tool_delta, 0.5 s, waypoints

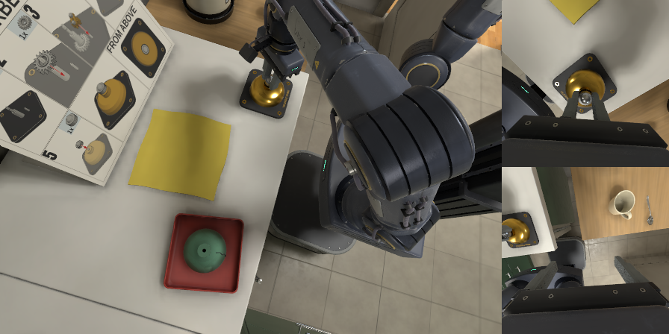R 249 401 602, 0 100 0, 34 0 94, 110. L 107 531 390, 0 100 0, -53 0 85, 24. Base. Camera 598, 10 95 29, 99 -11 0

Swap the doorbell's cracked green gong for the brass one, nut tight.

R500500500500500500500 L500500501500500620476 B500500500
